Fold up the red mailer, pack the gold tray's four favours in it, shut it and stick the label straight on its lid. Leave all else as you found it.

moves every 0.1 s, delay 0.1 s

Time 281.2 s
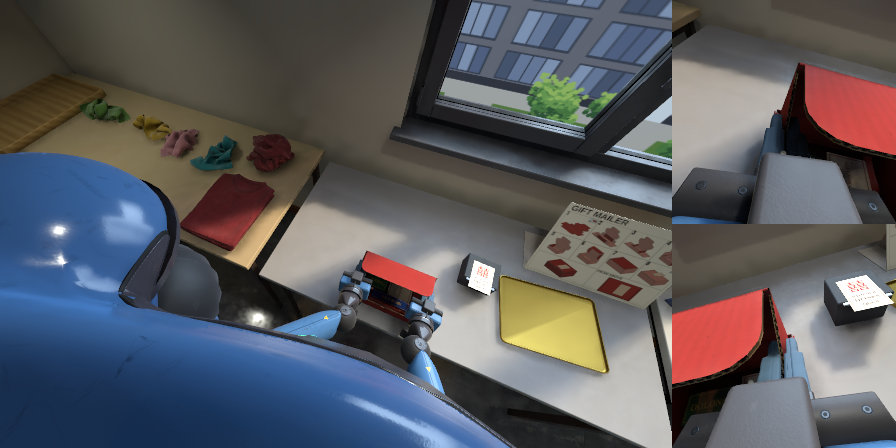C558 R579710311542536583589503454007e558652191 L526710334534535587594498465007e442653253

R500508495507499496500 L498507496506501497500
R500508495506499496500 L498508497506501498500
R500507496505499497500 L498508497506502498500
R500507497505499497500 L498507498505502498500
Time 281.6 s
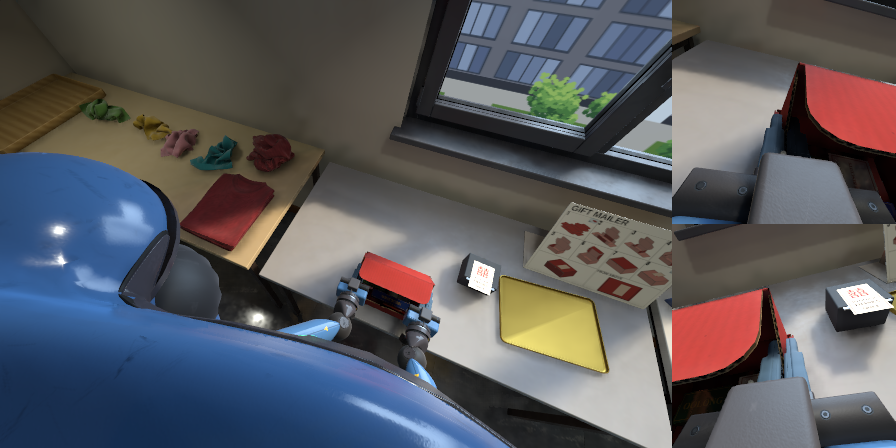C558 R578713309542525587590502456007e559652192 L525713332536525590593498463007e442653254

R500506498505499497500 L499506498504501499500
R500504499503499499500 L500504499502500500500
L500502500500500500500
hold
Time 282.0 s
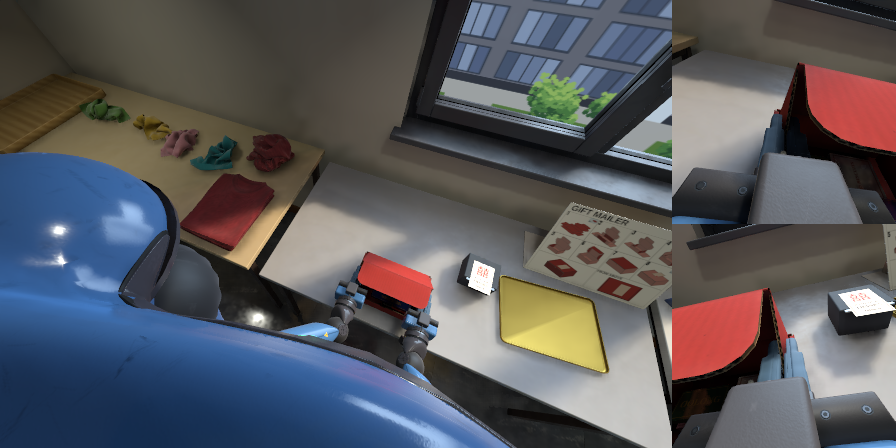C558 R578714308541518589591502458007e559652194 L525714331538518591592499461007e445654255

hold
hold
hold
R501501500499500500511
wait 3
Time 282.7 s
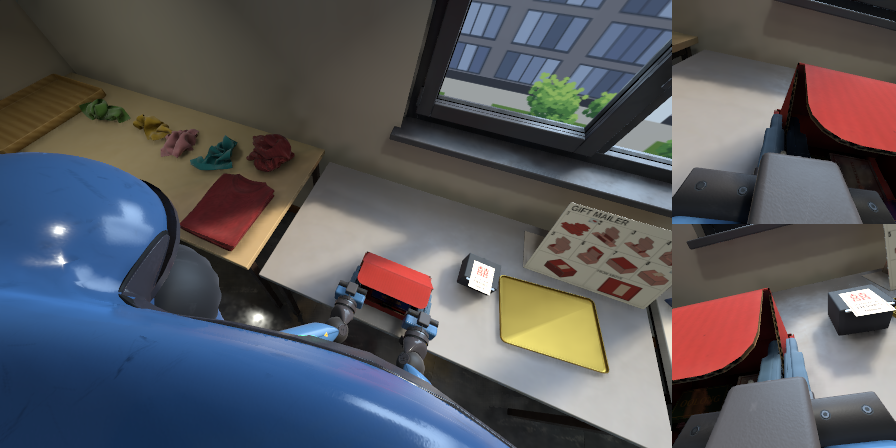C558 R578714308541519589591502458018e559652194 L525714331538518591592499461007e444654255

hold
hold
R498498495
R493496484
R491496478
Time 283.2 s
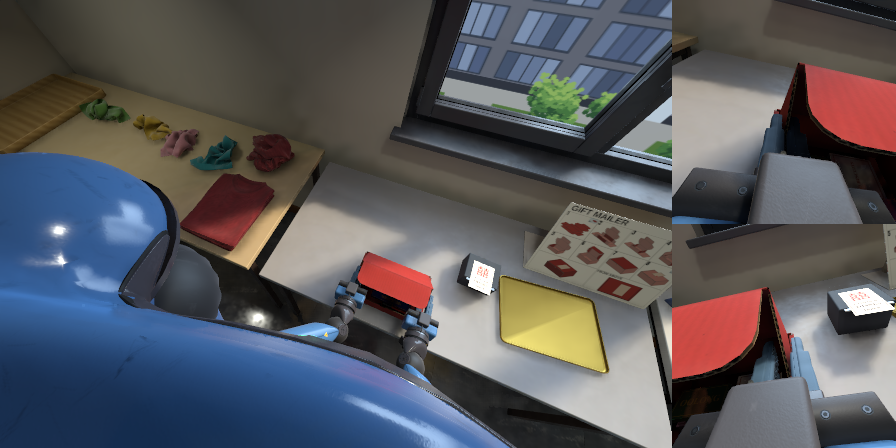C558 R578714307541519589591502458018e559652193 L525714331538518591592499461007e444653255

R491496479
R493497483500501499500
R497500487498501497500
R502502490494502494500
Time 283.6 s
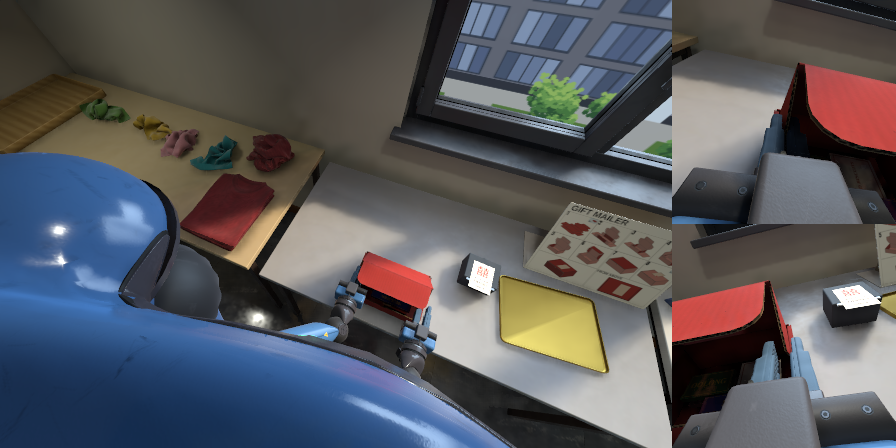C558 R574713297542519589590500457018e565650186 L525714331538518591592499461007e444653255

R507503489490503491500
R510502490488504490500
R510501491488505491500
R510498493488506492500
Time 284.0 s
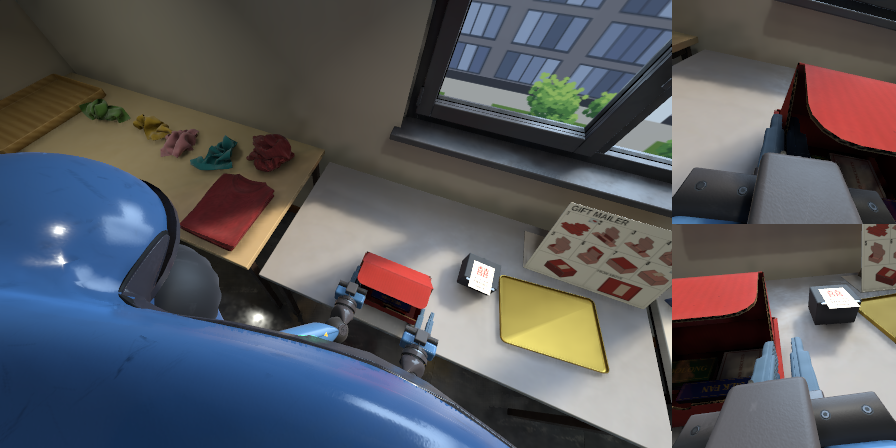C558 R576714293548525584588484454018e567649184 L525714331538518591592499461007e444653255

R510492496488506492500
R508487498488506493500
R506483499487506495500
R505482501486505497500
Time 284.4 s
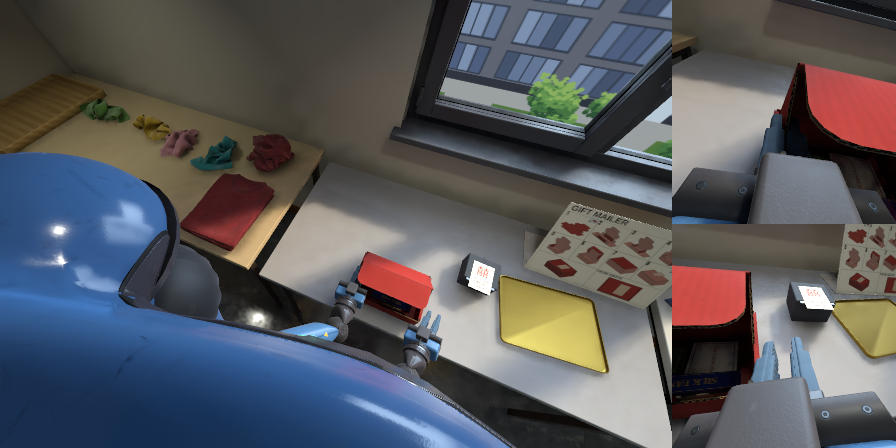C558 R581710290559533574580466451018e568648183 L525714331538518591592499461007e444653255

R504482502485504498500
R503481502484503499500
R502481503483502500500
R502483504484501501500
